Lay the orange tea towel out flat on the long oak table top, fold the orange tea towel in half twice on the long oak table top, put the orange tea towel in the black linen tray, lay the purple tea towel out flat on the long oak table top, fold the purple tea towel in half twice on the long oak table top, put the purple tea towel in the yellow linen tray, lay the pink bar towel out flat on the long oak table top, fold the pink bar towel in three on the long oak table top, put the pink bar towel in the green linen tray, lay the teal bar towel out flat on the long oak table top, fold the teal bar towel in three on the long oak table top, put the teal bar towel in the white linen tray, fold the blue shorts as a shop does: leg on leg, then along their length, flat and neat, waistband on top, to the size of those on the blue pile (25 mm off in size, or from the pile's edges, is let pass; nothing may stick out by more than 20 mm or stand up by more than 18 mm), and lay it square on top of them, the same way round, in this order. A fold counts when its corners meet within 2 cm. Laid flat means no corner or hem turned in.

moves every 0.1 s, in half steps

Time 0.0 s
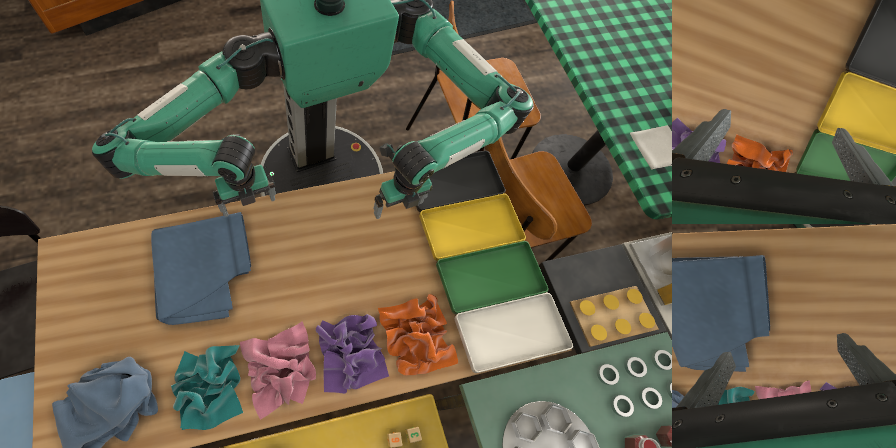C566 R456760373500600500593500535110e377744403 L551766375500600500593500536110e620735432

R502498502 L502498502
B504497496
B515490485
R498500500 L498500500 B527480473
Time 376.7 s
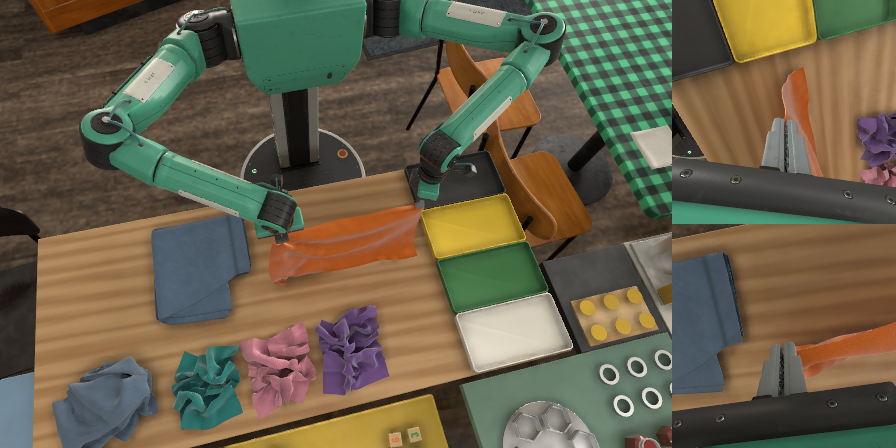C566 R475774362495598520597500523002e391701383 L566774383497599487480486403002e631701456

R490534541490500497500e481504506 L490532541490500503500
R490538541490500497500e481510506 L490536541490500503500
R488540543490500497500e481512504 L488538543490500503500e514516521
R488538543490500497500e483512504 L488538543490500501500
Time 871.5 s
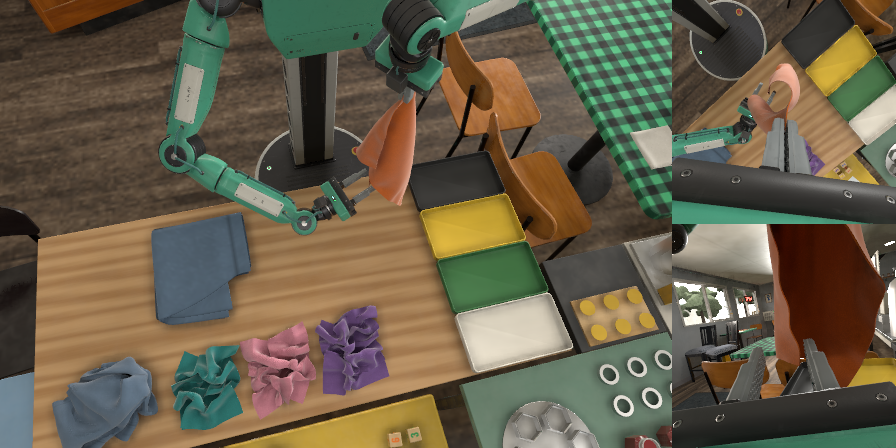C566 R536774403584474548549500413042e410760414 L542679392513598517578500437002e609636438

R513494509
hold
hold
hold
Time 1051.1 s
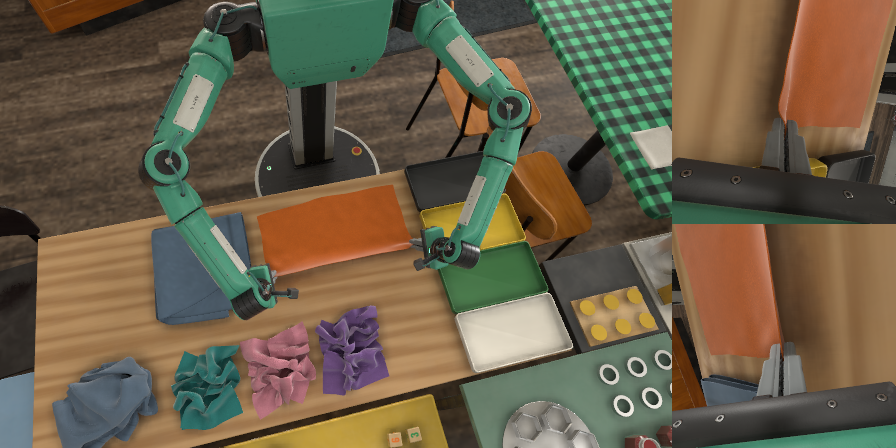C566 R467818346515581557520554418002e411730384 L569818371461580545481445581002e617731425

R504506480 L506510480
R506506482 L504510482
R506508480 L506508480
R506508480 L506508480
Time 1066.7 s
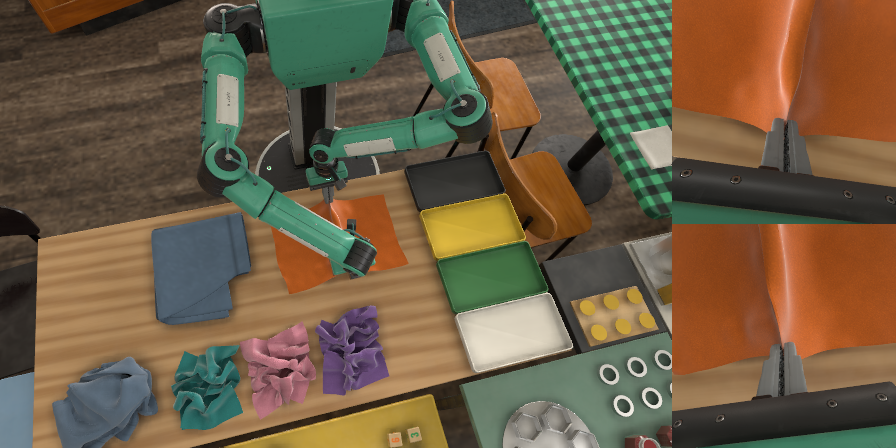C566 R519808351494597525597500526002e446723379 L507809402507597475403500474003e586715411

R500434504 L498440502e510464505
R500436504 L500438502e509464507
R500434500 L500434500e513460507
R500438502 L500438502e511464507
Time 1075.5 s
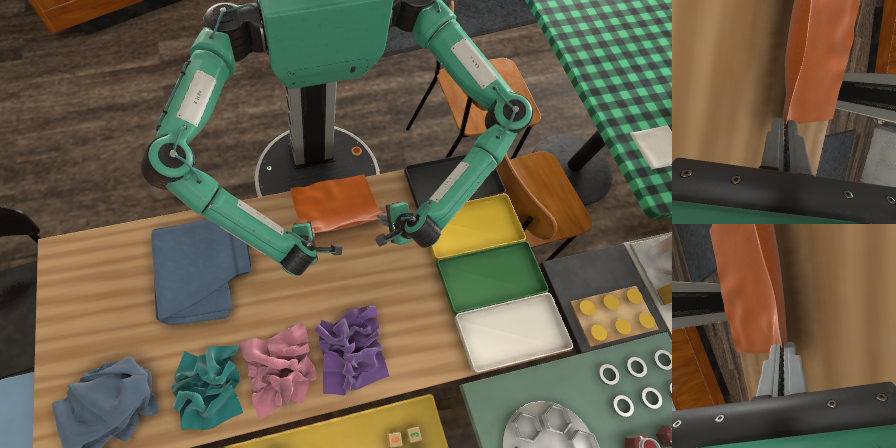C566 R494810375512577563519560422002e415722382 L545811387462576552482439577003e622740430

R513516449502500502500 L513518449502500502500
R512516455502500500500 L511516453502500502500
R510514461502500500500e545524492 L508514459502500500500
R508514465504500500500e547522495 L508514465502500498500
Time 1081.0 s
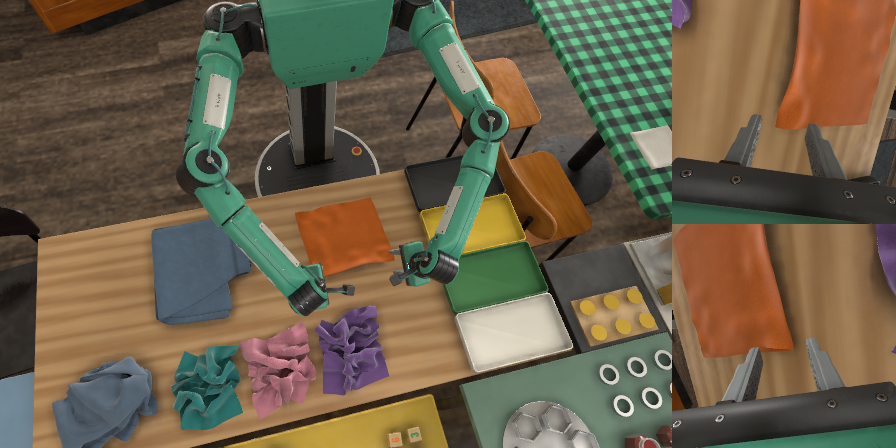C566 R501807342516588545521541411047e434724379 L553808354466588533479458589048e604737419

R496454524471500493500 L495452526471500493500
R495456530471500491500 L493456529471498493500
R489470553475500491500e434446518 L485470553474500495500e561462536
R480486578480500494500 L480484578480500496500e560468540
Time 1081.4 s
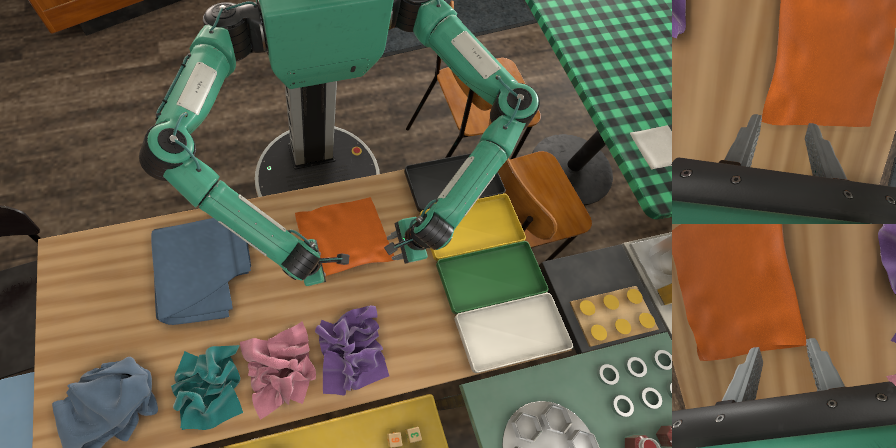C566 R499801351520594526523521405047e419710382 L551801363470594515478478595048e620727427

R479494592482500496500 L479492592482500496500
R479494594482500496500 L479492592482500496500
R477496594484500496500e442484522 L479494592484500496500
R475496594484500496500e442496522 L479494592484500496500
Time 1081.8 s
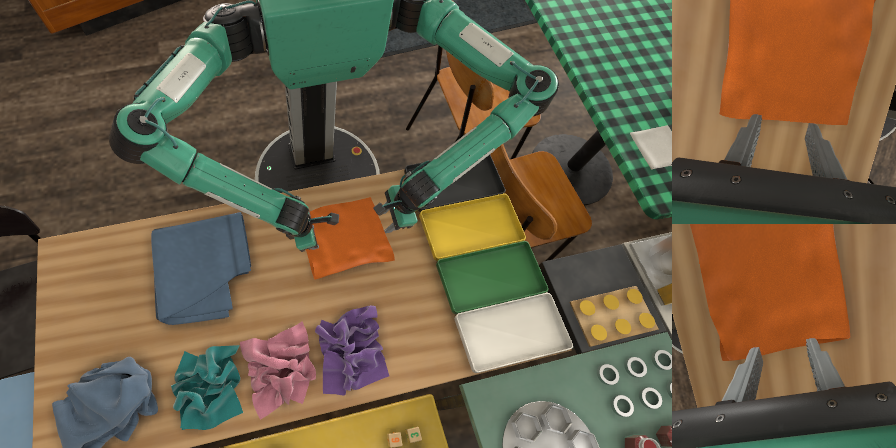C566 R495800371523596513523508403047e405702387 L546800383473596502477492597048e631721435

R475498592482500494500e442508522 L479496592482500496500
R477496592482500494500e452510521 L479496594482500496500
R479496590482500496500e452524521 L481496595484500496500
R482498585484500496500e464526517 L481496587484500496500
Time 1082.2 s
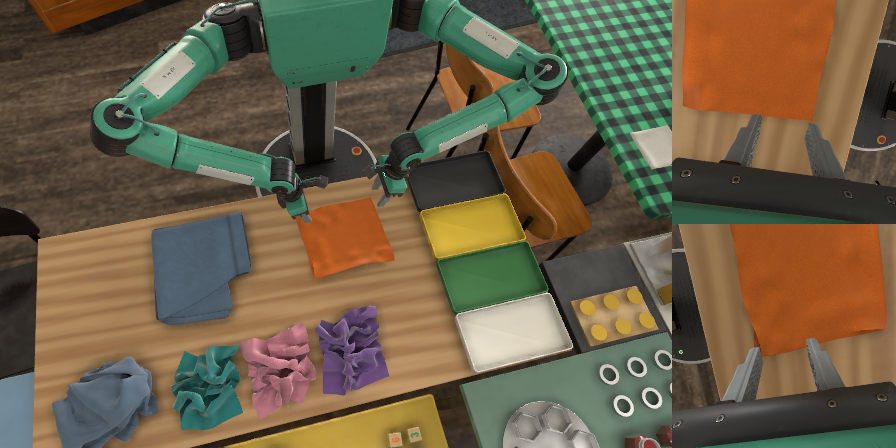C566 R490799390527596500523493403047e393704393 L542799403476596489477505597048e637718441

R489498551490500497500 L489498551
L496498518
L502502502500500500500
R502500500
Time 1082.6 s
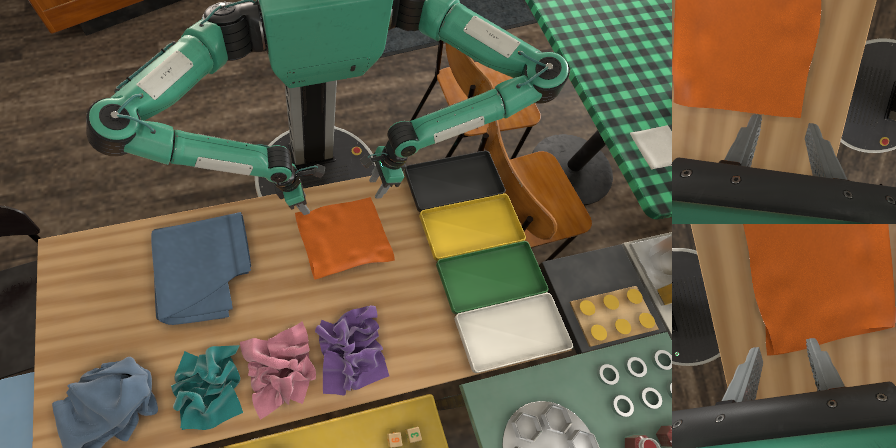C566 R489799394528596497523491403047e390706394 L541799407477596486477509597048e638718442

L500498502
R502498502500498500503 L498498504500498500503
R509500487502486502500 L490502503502486500500
R521504472502472502495 L484506500504474502495
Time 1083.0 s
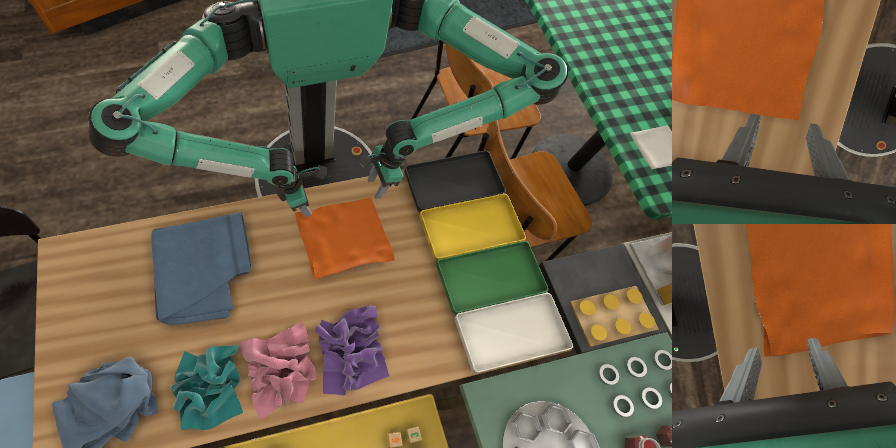C566 R490800392527596500530492405050e391706393 L540799407477596485470508595051e637718442

R528506465502466502500 L482508500504466502500
R527506467504466502500 L482508502502464502500
R525506468504466502500 L479506506502466502500
R523508466502464502500 L479506506502466502500
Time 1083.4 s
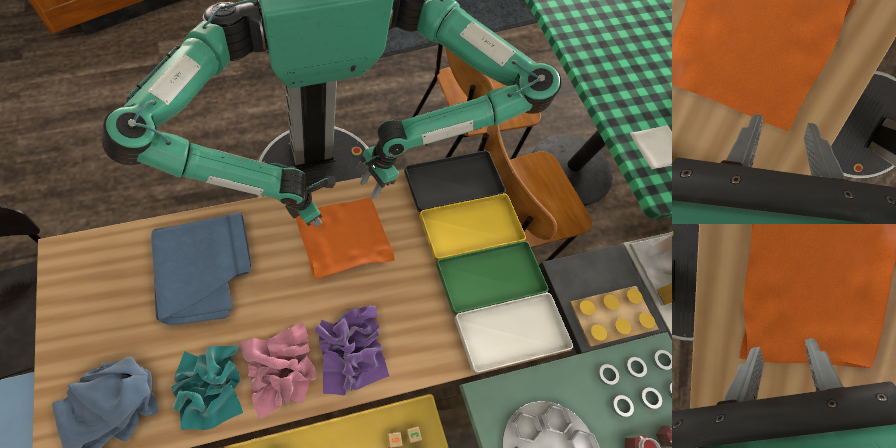C566 R496801384524597509553495416046e399707389 L536801407480596482446505584046e634722438

R521506466502464502500 L481506506504466502500
R523504466504466502500 L481506504504466502500
R523506466502466502500 L481508504504464502500
R525506466502464502500e548514483 L481506504502464502500e478516482
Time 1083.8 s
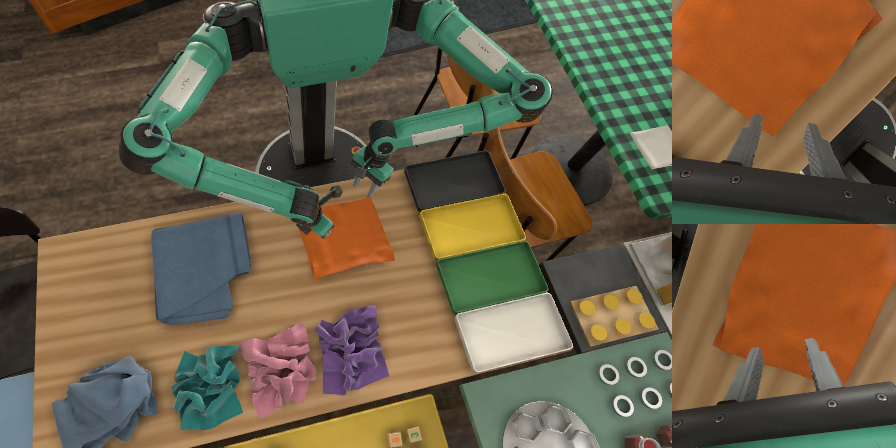C566 R501803376519597517574497432046e407710385 L532803408483597480426501567046e630727434

R524506464502464502500 L481506506502466502500e478514482
R524506464502466502500 L481506504502466502500e478516482
R523512470502466502500 L480512500502464502500
R526518478500464502500 L477518494500464500500
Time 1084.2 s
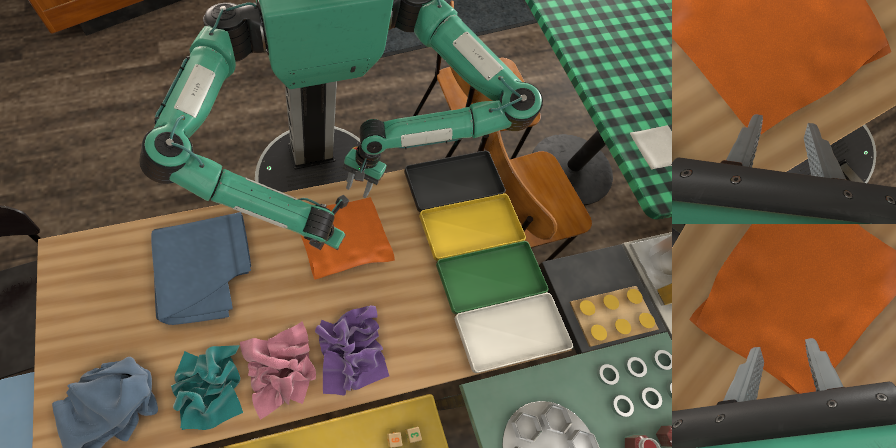C566 R506806369512597523589500454046e417714382 L527805408488597477411499546046e625731430

R530516481498462500500 L475520489500464500500
R530518483498462500500 L475520487500462500500
R530518481500464500500 L475518489500462500500
R532518481500464500500 L475516489500464500500
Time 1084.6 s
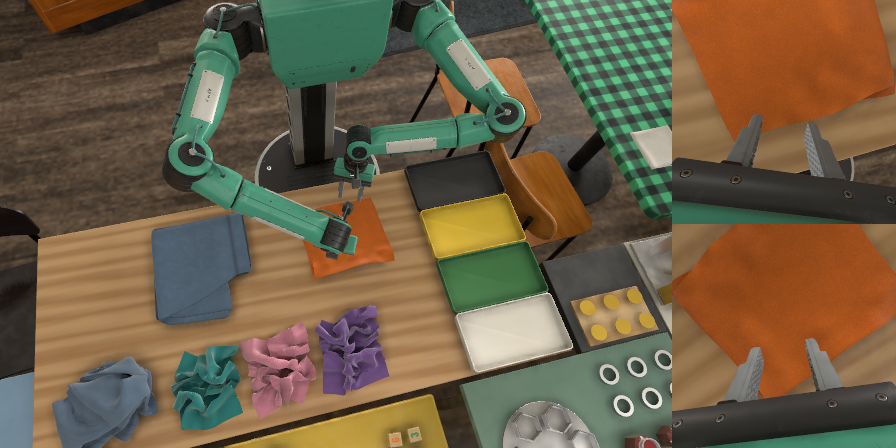C566 R513810365505597525598500480046e427719380 L522810405495597475402500519046e616738426

R532518481498462500500 L475518489500464500500
R532518481498462500500 L475518489498462498500e456524480
R532518481498464500500 L473518489498462498500e456522482
R530518483500464500500 L473518489500464500500e459526486
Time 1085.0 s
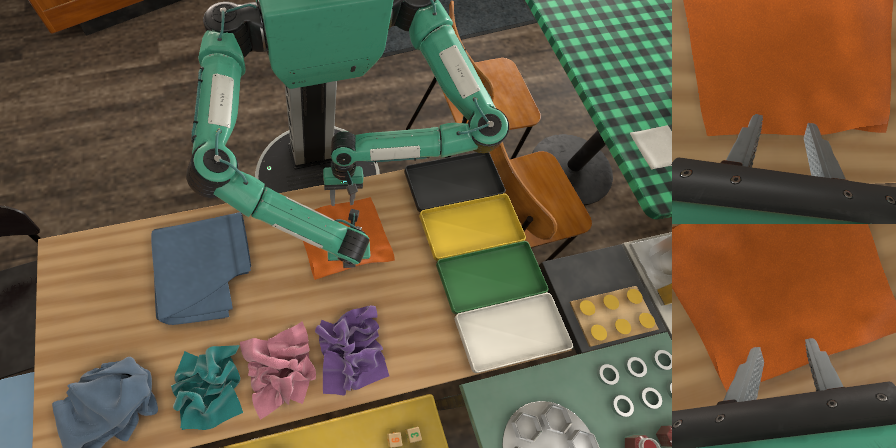C566 R520814360498597525600500508046e439724379 L516814402502597475400500492046e607743421

R530518483500464500500 L475518489500464500500
R528518485498466500500 L479516492500466500500
R517508490498478500500 L486508495500478500500
L494502499
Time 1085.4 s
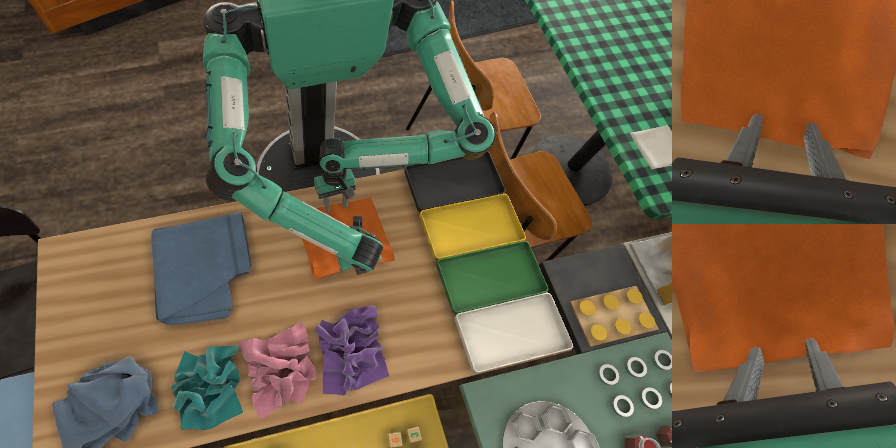C566 R524817357493597525596500528046e449728379 L513817400507597476404500472046e600749420

R500498502
hold
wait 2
R500498500
R500500498 L502498500
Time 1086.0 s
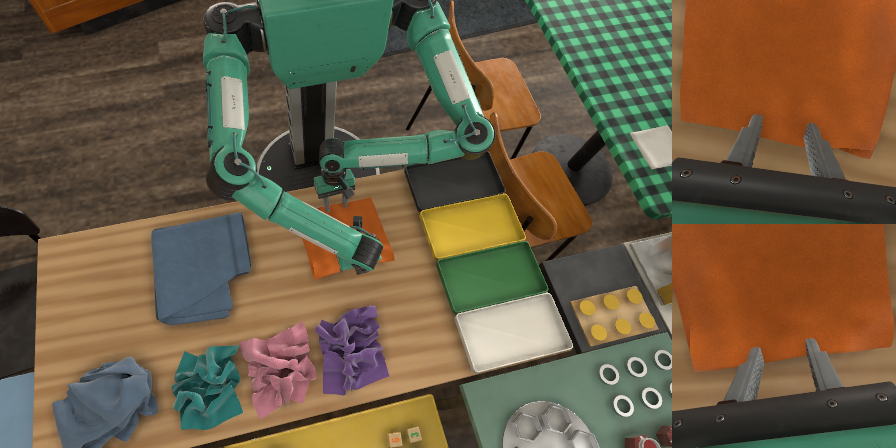C566 R524817357493597524596500528046e450728379 L513817400507597476404500472046e600749420

hold
hold
L500500502
hold
R500502504 L498504502
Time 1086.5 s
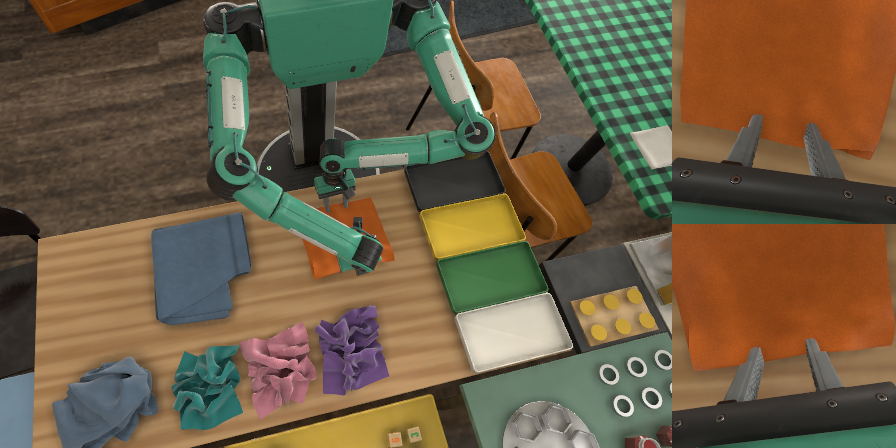C566 R524817356493597524596500528046e450728380 L513817400507597476404500472046e600749420

R501510506 L498512502
R501518508 L498520502
R501520508 L498522500
R501520508 L498522500
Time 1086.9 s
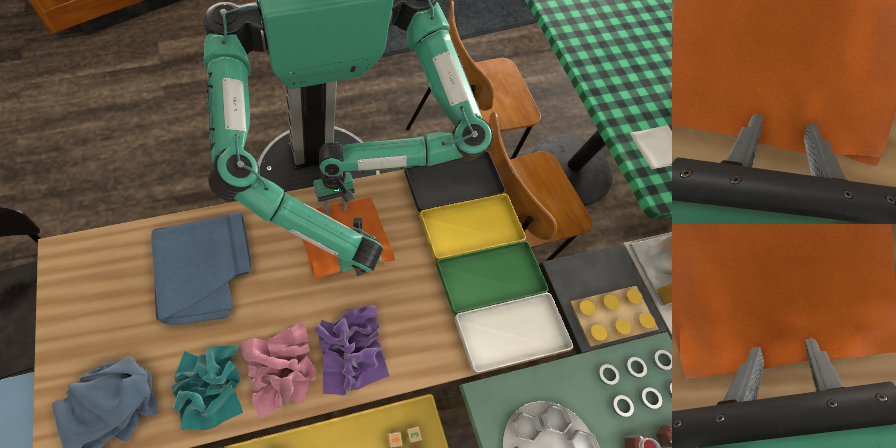C566 R525822358493597524596500528046e450731380 L512822400507597476404500472046e599751420

R499522508 L498522502
R499518506 L500516504
hold
L500508502500500500500
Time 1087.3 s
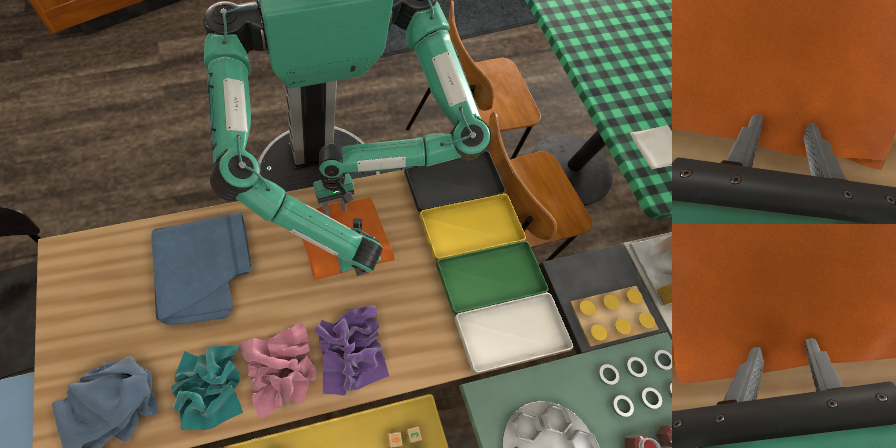C566 R525824358493597524596500528046e451732380 L512824400507597475404500472046e599753420

hold
R500504502500500500500
R500504502500500500497 L500508502500500500497
R500504502500500500496
hold
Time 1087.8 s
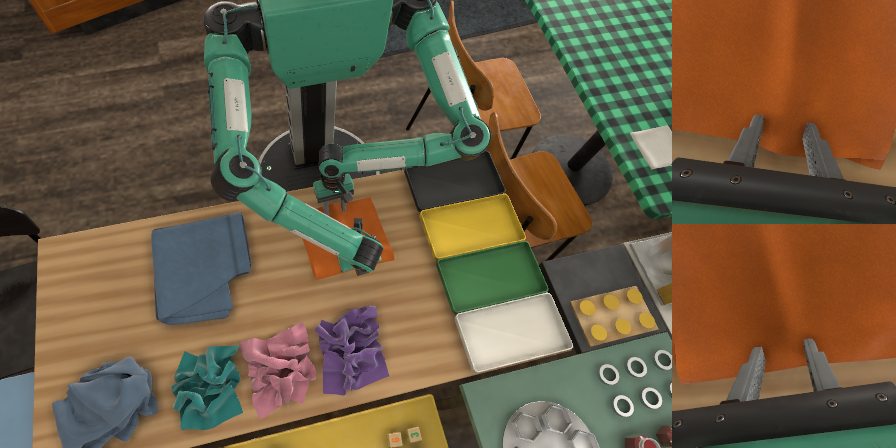C566 R525824358493597524596500528042e451732380 L512824400507597475404500472043e599753420

R498504502500500500497 L502508502502500500497
hold
R498504502500500500497 L502508502500500500497
hold
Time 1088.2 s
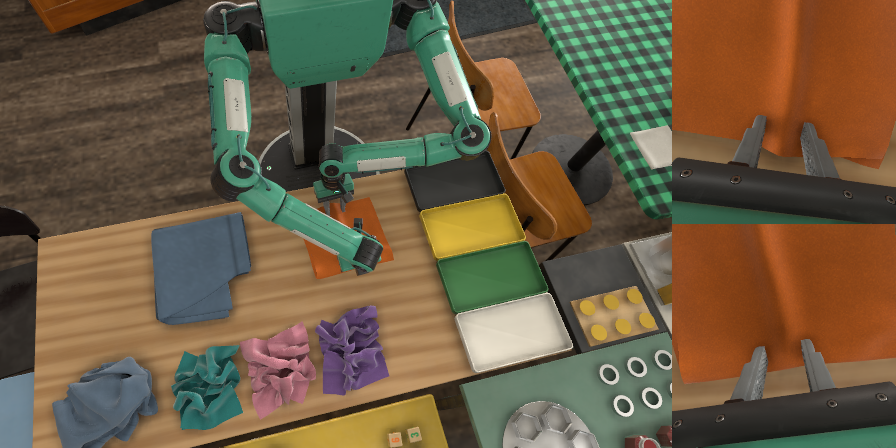C566 R525824358493597524596500528037e451732380 L512824400507597475404500472038e599753420

R498504502500500500497 L500508502500500500497
hold
R498504502500500500497 L500508502500500500497
hold
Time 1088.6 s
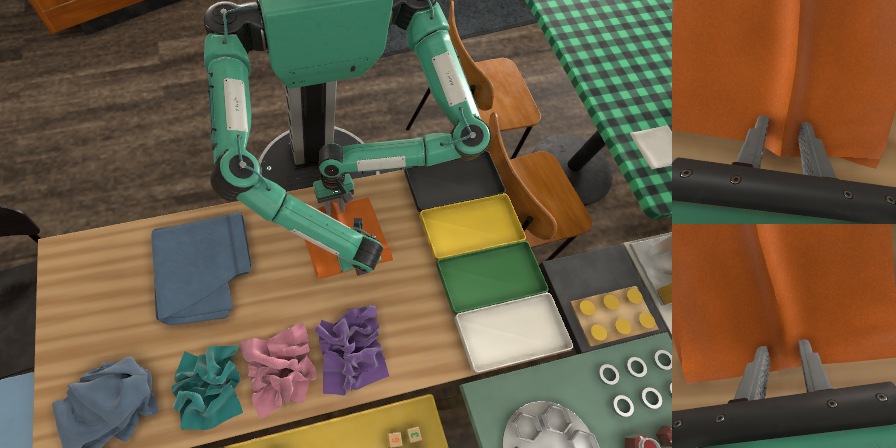C566 R525824358493597524596500528032e451732380 L512824400507596475404500472033e599753420

R498504502500500500497 L502508502502500500497
hold
R498504502502500500497 L502508502500500500497
hold
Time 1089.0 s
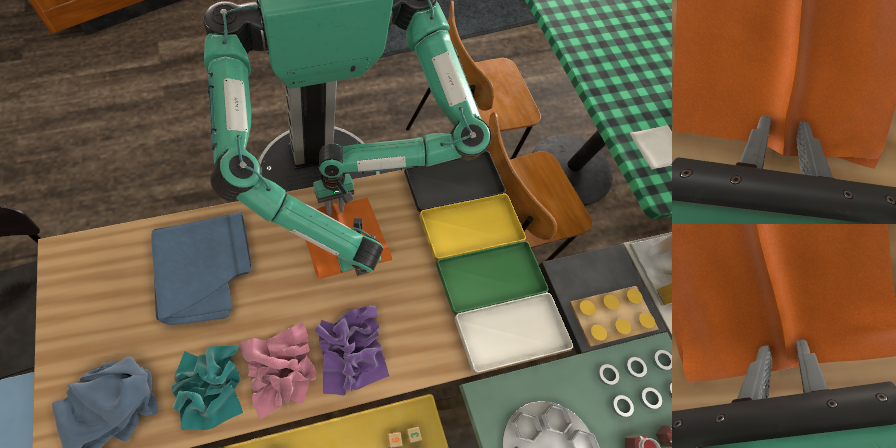C566 R525824358493597524596500528027e451732380 L512824400507597475404500473029e599753421

R500504502500500500497 L500508502500500500497
hold
R500504502500500500497 L500508502502500500497
Re506500501
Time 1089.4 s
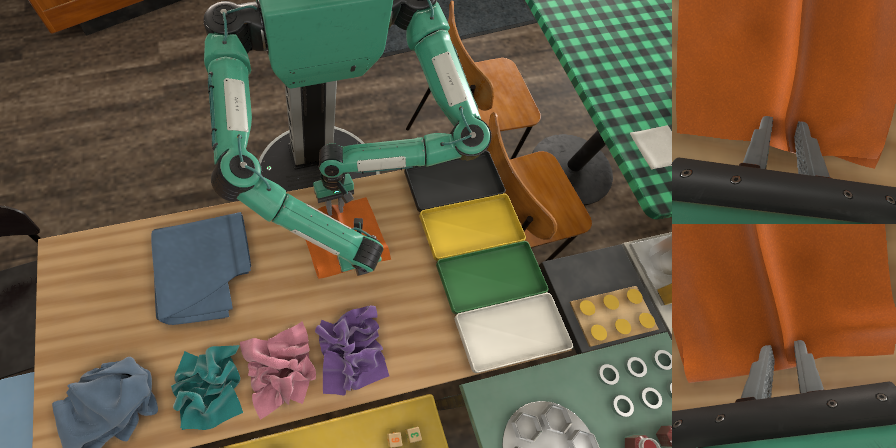C566 R525824358493597524596500528022e452732380 L512824400507597475404500473025e599753421

R498504502500500498497 L500508502500500500497
hold
R498504502500500500497 L500508502500500500497
hold
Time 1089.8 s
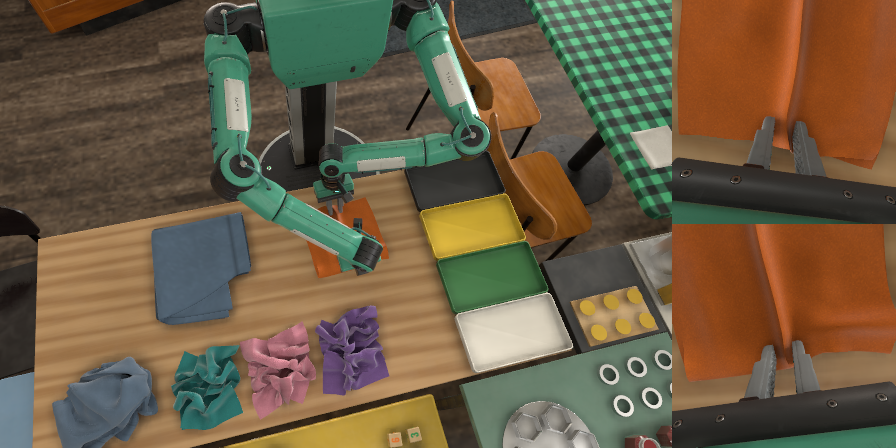C566 R525824358493597524596500528018e452731380 L512824400507597475404500473020e599753420

R500504502500500500497 L502508502502500500497
hold
R498504502500500500497 L500508502500500500497
hold
